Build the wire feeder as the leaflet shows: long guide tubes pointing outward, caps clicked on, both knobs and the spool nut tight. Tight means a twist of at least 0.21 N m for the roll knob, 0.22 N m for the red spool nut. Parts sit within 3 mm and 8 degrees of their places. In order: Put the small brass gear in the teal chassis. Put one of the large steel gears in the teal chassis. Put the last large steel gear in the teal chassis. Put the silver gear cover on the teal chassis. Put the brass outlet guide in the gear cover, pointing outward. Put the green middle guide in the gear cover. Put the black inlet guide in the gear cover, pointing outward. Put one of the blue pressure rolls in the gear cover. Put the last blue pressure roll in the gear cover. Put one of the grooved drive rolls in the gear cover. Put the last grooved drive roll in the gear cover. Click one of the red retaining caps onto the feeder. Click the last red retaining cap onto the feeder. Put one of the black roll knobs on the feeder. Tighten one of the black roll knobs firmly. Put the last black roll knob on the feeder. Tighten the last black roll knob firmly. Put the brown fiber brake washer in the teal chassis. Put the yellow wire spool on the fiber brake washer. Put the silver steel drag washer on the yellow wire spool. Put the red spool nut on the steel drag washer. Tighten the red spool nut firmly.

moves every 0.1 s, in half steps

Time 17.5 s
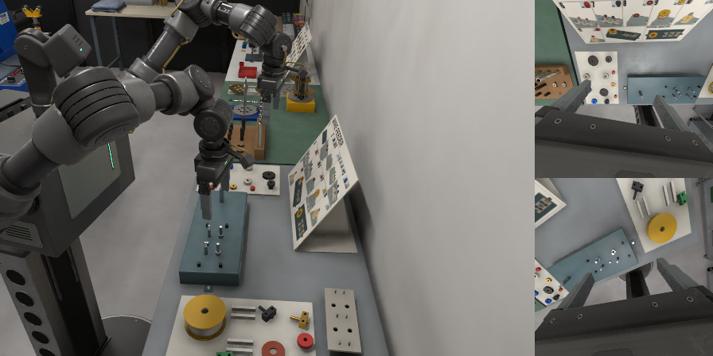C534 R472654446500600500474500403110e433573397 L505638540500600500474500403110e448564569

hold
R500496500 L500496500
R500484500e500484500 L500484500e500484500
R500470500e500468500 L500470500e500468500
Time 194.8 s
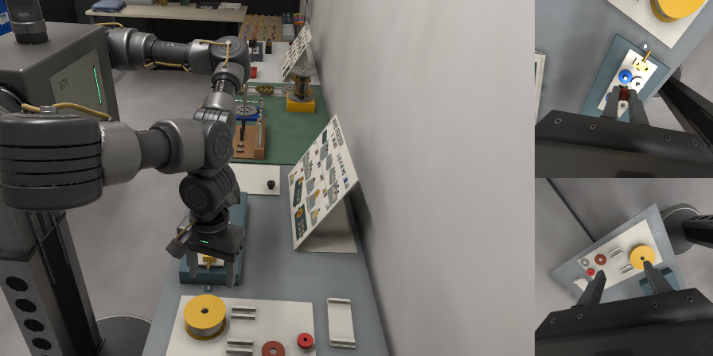C534 R475656388500600500406500533066e439565345 L470685459500600500404500474017e476590514

L500538494
L500532500
L500528500
L500522500
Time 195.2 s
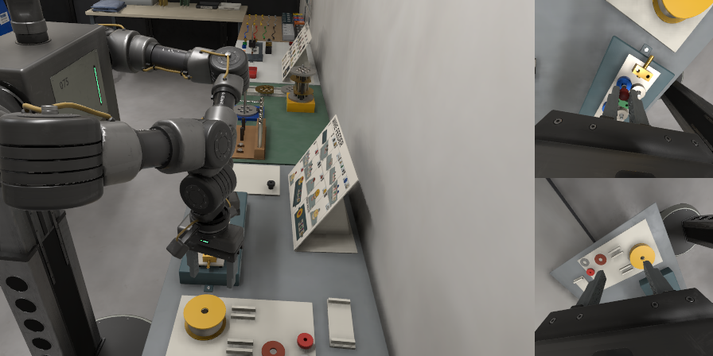C534 R476657389500600500405500533066e439565345 L471692458500600500404500474017e476595512

L498518499
L497514501
L499510502
L502506501
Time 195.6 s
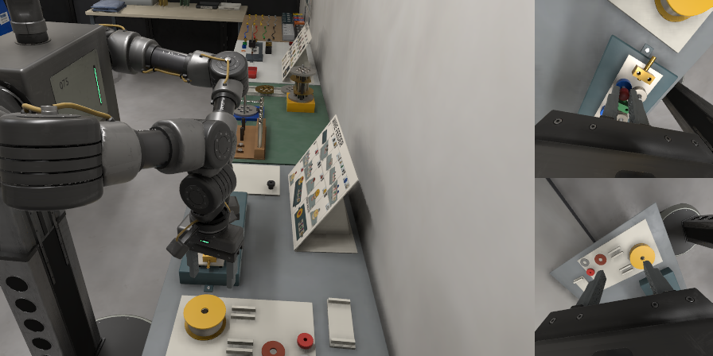C534 R476657388500600500405500533066e439565345 L470695458500600500403500474017e475598512

hold
hold
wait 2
L497500501
hold
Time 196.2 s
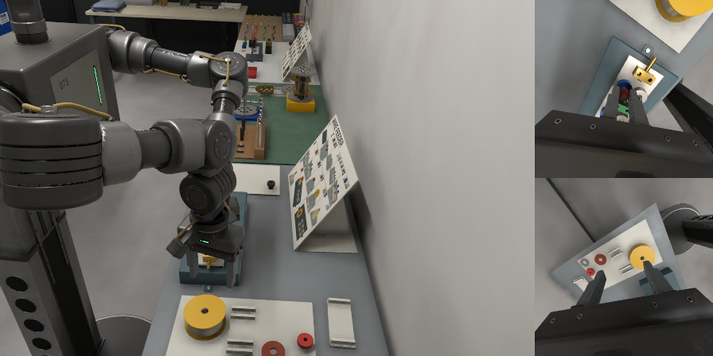C534 R476657388500600500406500533066e439565345 L470696458500600500404500474017e475598512

L499502502
L499502502
hold
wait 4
L499502502
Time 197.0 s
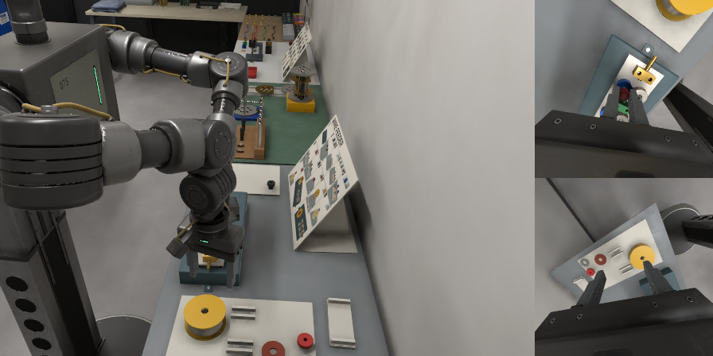C534 R476657388500600500405500533066e439565345 L470696458500600500404500474017e475598512

hold
L500506500
L500508500
L500510500
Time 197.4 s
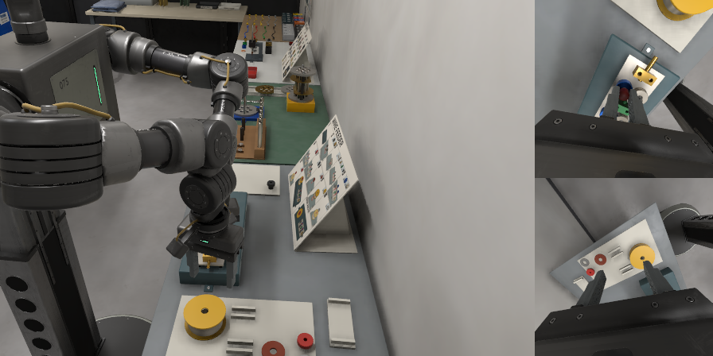C534 R475656388500600500406500533066e439565345 L470697458500600500404500474017e475599512

L499512502
L499508502
L497506501
hold
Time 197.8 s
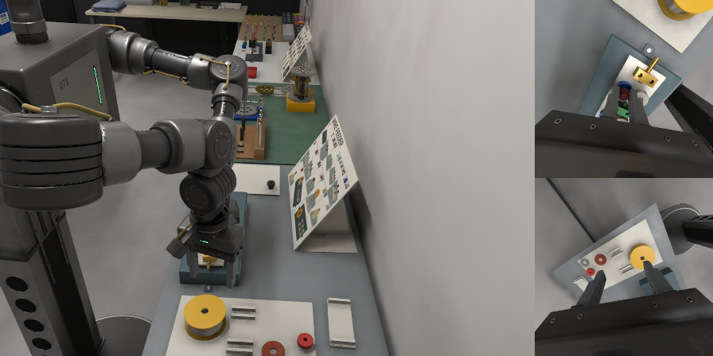C534 R475657388500600500406500533066e439565345 L470698458500600500404500474017e475600512

L497506501
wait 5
L499508502
L499510502
L499512502
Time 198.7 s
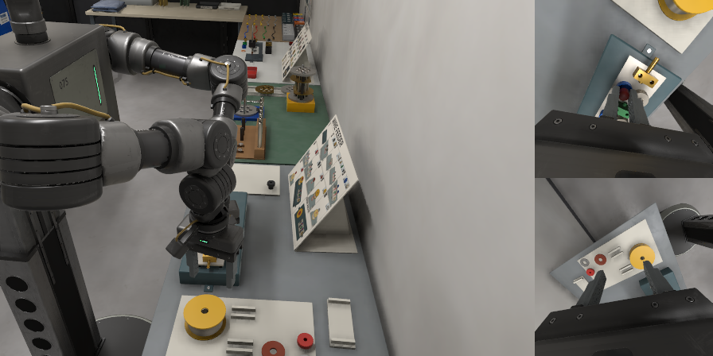C534 R475657388500600500406500533066e439565345 L470699458500600500404500474017e475601512

L497512503
L497514503
hold
hold
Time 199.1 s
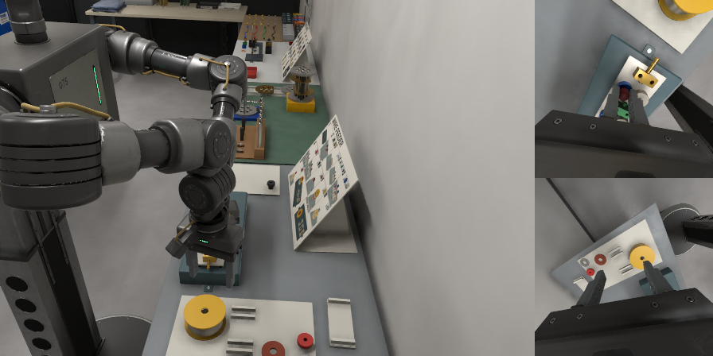C534 R475656388500600500406500533066e439565345 L470699458501600500404500474017e475601512

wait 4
L497512503
L497510503e499500497
L499504502
L499500502
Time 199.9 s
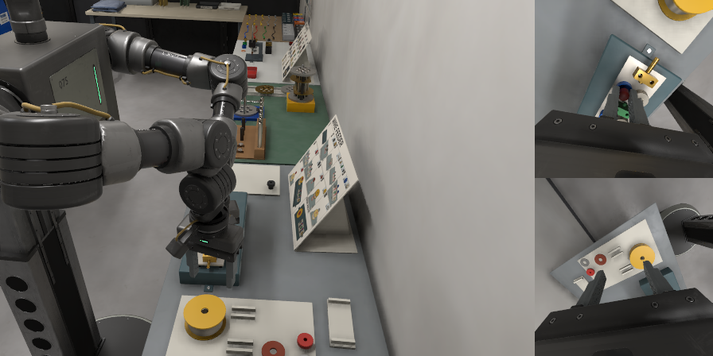C534 R475656388500600500406500533066e439564345 L470699458500600500404500474017e475600511

L499498502
L499496504
hold
hold
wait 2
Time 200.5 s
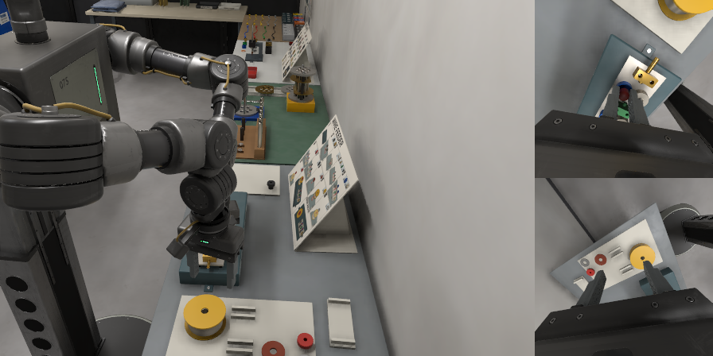C534 R476657388500600500406500533066e439564345 L470699458500600500404500474017e475600512

hold
L497494503
L497492503
hold
L499496502
hold
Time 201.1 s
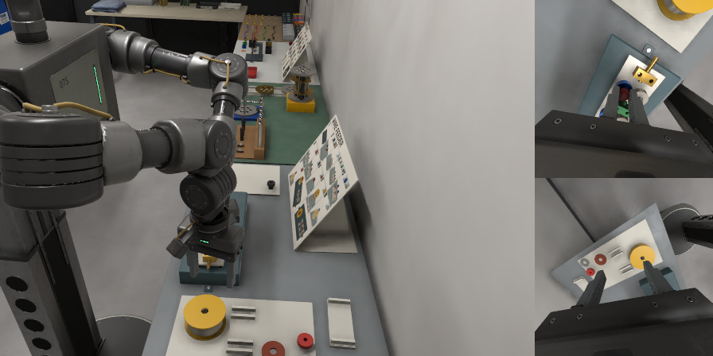C534 R476657388500600500405500533066e439564345 L470698458500600500404500474017e475599512

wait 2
L499500502
L499502502
L499506502
L498508499
